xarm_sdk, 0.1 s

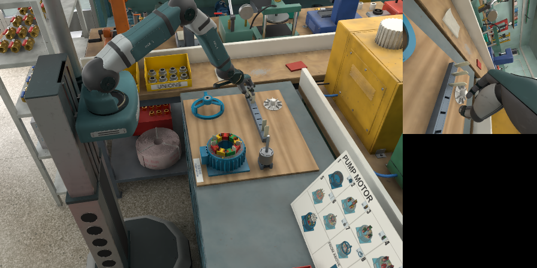R 642 279 125, 42 -24 -88, 52 85 1, 11, tips 15 29 124, 15 66 126, 6 44 74. Base. Camera 250 -994 1113, 9 73 -68, 99 -15 -4
arm.set_servo_cartesian([642.0, 279.2, 124.9, 179.2, 28.7, 148.4])
arm.set_gripper_position(97)
arm.move_thumb(15.3, 28.7, 123.9)
arm.move_index(15.0, 65.6, 125.5)
arm.move_middle(6.0, 43.6, 73.9)
base.move(0.0, 0.0, 0.0)

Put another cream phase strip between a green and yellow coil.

arm.set_servo_cartesian([660.3, 322.2, 119.9, 179.7, 28.9, 151.6])
arm.set_gripper_position(94)
arm.move_thumb(14.9, 28.8, 123.8)
arm.move_index(14.9, 65.3, 125.4)
arm.move_middle(6.0, 43.2, 73.6)
base.move(0.1, 0.0, 0.0)
